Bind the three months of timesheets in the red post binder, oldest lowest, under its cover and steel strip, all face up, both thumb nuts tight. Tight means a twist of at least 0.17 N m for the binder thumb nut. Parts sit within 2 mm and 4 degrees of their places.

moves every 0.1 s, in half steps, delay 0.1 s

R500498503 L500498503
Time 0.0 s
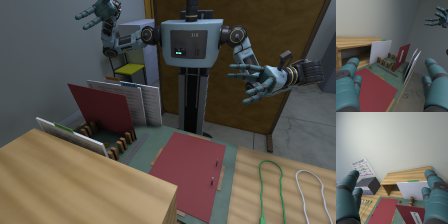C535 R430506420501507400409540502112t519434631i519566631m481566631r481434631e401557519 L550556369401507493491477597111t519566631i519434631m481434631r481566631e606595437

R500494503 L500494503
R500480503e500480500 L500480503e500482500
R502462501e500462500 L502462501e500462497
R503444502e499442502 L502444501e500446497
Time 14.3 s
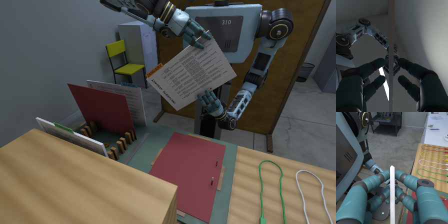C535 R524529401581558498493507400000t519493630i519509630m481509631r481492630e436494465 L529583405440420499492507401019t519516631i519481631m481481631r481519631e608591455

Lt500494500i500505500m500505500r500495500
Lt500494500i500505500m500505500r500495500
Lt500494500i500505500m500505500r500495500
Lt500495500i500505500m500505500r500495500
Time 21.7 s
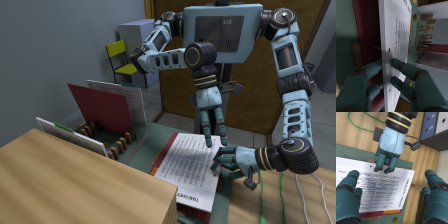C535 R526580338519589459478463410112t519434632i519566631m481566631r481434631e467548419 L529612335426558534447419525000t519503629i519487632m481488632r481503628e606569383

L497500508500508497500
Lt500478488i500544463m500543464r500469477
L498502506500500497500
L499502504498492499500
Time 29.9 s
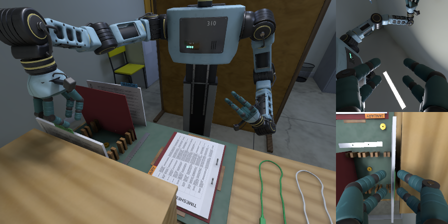C535 R422562339501600499457499410019t519482631i519517631m481517631r481483631e432526413 L557583388427432498512490401039t518528631i519472631m481472631r481528631e617587453

hold
L502500504
R500498503
hold
R500502503
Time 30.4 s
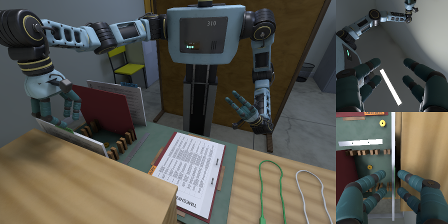C535 R420562340500600500456500410020t519482631i519518631m481518631r481482631e432526414 L557583388429430496512493401039t518528631i519472631m481472631r481528631e617586456

R500512503
R499528502
R497542500502500501500
R498550499
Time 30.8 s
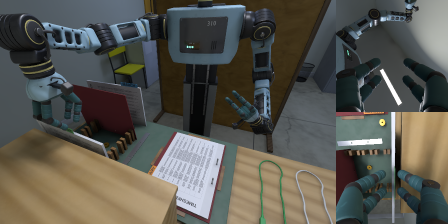C535 R420565340500600500456500410020t519482631i519518631m481518631r481482631e431527414 L557583389429430496512493401039t518528631i519472631m481472631r481528631e617586456

R500552500
R502546501
R500536503
R500522503
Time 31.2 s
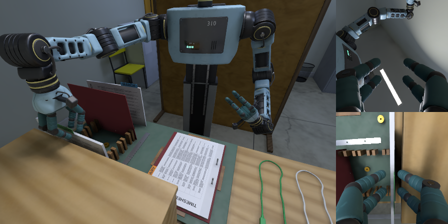C535 R420573339500600501456500410020t519482631i519518631m481518631r481482631e432530414 L557583388429430496512493401039t518528631i519472631m481472631r481528631e617586456

R500510503
hold
hold
Rt500505500i500495500m500495500r500504500
hold
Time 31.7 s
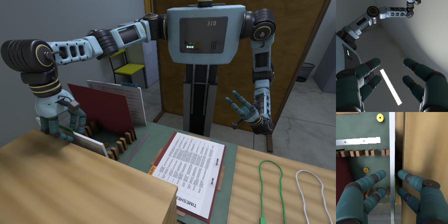C535 R420575339500600500456500410020t519482631i519518631m481518631r481482631e431531414 L557583389429430496512493401039t518528631i519472631m481472631r481528631e617586456

Rt500505500i500495500m500495500r500504500
Rt500505500i500495500m500495500r500504500
Rt500505500i500495500m500495500r500504500
Rt500505500i500495500m500495500r500504500
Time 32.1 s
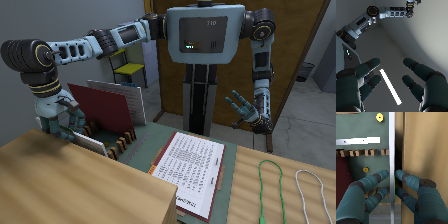C535 R420575339500600500456500410008t519488631i519512631m481512631r481487631e431531414 L557583389429430496512493401039t518528631i519472631m481472631r481528631e617586456

Rt500501500i500494500m500495500r500504500
Ri500500499m500500499r500504500
Rt500507497i500490496m500490496r500508497
Rt500519490i500475485m500475485r500524486
Rt500527483i500462472m500462472r500536473
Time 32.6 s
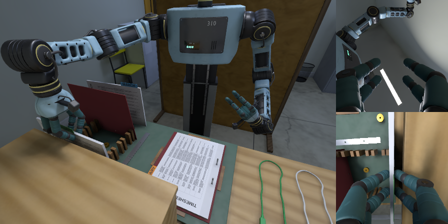C535 R420575339500600500456500410004t519490631i519510632m481510631r481490631e431531414 L557583389429430496512493401039t518528631i519472631m481472631r481528631e617586456

Rt500529481i500460468m500460468r500538470
Rt500528482
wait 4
R504496505
hold
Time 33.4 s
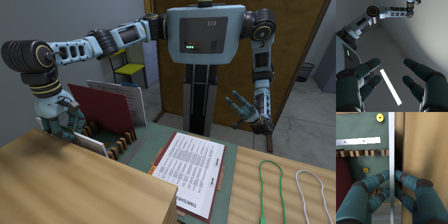C535 R420576339500600500456500410000t519492630i519508631m481508631r481492630e431531414 L557583388429430496512493401039t518528631i519472631m481472631r481528631e617586456

hold
hold
hold
R503490502 L499502502
R507482500 L497506500
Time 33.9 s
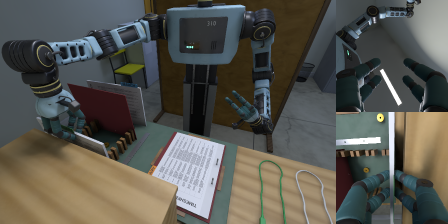C535 R420576340500600500456500410000t519492630i519508631m481508631r481492630e431532415 L557583388429430496512493401039t518528631i519472631m481472631r481528631e617586456

R515462496 L490512500
R525444493 L487518501502500501500
R538424488498500499500 L483522500
R549414486 L483522500
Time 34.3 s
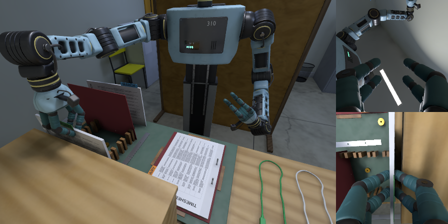C535 R422570338500600500456500410000t519492630i519508631m481508631r481492630e432530414 L555585388429429496512494401039t518528631i519472631m481472631r481528631e616587455

R564410489492496494500 L486520500
R579414500485490490500 L490514500
R596418517477484484500e465494529 L494508501
R609424536475478477500e449502547
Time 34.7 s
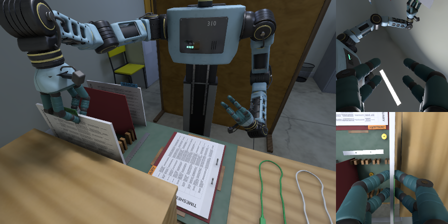C535 R433557336503600495459497409000t519492630i519508631m481508631r481492630e434525412 L553588388429429496512494401039t518528631i519472631m481472631r481528631e613588453

R621430557475474473500e445506549
R629438570479472468500
R632448580484470467500
R633458585490470466500
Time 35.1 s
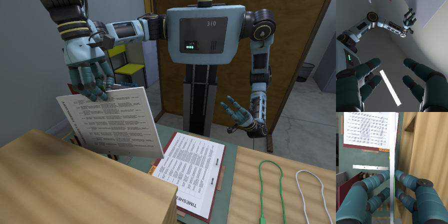C535 R452546344519597482470488405000t519492630i519508631m481508631r481492630e426525419 L553589388429429496512494401039t518528631i519472631m481472631r481528631e613589453

R634470591496470465500
R633482595500468463500t500527483i500460468r500537470
R631490599502468462500
R630494603504468464500
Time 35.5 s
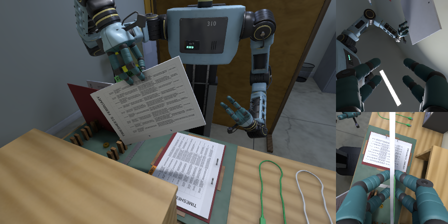C535 R474541357539591483484488402000t519492630i519508631m481508631r481492630e422530424 L553589388429429496512494401039t518528631i519472631m481472631r481528631e613589453

R629496605505468462500
R628498604504470461500
R623498600504470461500
R615498594504472464500
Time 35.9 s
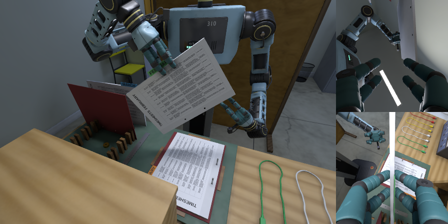C535 R495541373557581492499491400000t519492630i519508631m481508631r481492630e421536426 L553589388429429496512494401039t518528631i519472631m481472631r481528631e613589453

R592496578504478471500
R567498558502484477500
R540498536502490484500
hold
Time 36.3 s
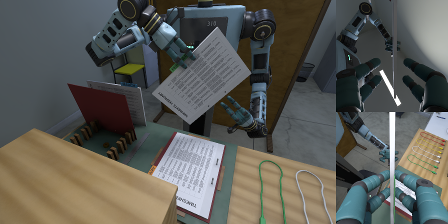C535 R510540385569572500509491401000t519492630i519508631m481508631r481492630e423541426 L553589388429429496512494401039t518528631i519472631m481472631r481528631e613589453

hold
hold
hold
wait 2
L502500501
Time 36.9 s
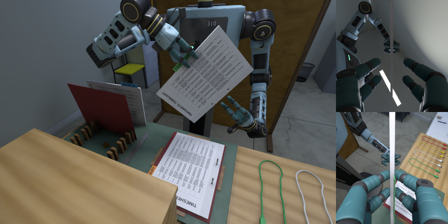C535 R511541386571570502511492401000t519492630i519508631m481508631r481492630e423543426 L553589388429429496512494401039t518528631i519472631m481472631r481528631e613589453

R502500501
hold
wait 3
L492490501
L483480500
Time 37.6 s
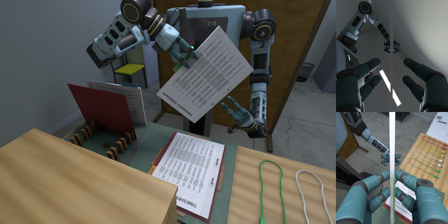C535 R512541386571570502511492401000t519492630i519508631m481508631r481492630e423543426 L553589388429429496512494401039t518528631i519472631m481472631r481528631e613589453

L471466499
L461456499500502500500
L458454500
L458456500
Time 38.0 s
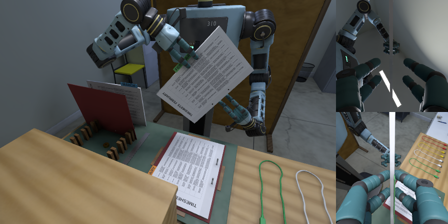C535 R512541386571570502511492401000t519492630i519508631m481508631r481492630e423543426 L549584387429429496512494401039t518528631i519472631m481472631r481528631e612589453

L467464501
Rt500526484i500460467 L476474500
L486484502
hold
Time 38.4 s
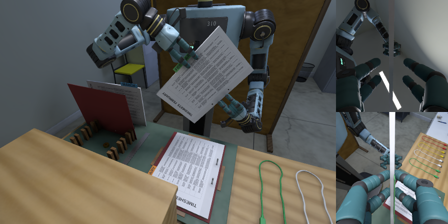C535 R512541386571570502511492401000t519492630i519508631m481508631r481492630e423543426 L543578387429429496511494401039t518528631i519472631m481472631r481528631e611589454

hold
Lt500495500i500504500m500506500r500495500
hold
Lt500495500i500504500r500495500
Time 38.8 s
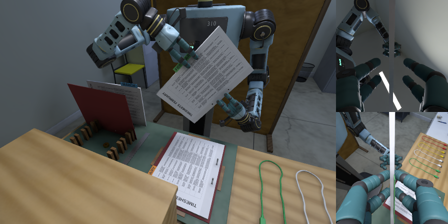C535 R512541386571570502511492401000t518492630i519508631m481508631r481492630e423543426 L542577387429429496511494401038t518527631i519473631m481473631r481528631e611589454

Lt500495500i500504500m500506500r500495500
Lt500495500i500504500m500506500r500495500
Lt500495500i500504501m500506500r500495500
Lt500495500i500504501m500506500r500495500
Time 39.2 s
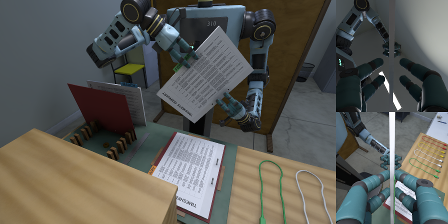C535 R512541386571570502511492401000t518492630i519508631m481508631r481492630e423543426 L542577387429429496511494401026t518520631i519478631m481480631r481521631e611589454

Lt500495500i500504500m500506500r500495500
Lt500495500i500506500m500506500r500495500
Lt500495500i500506500m500506500r500495500
Lt500495500i500505500m500506500r500495500
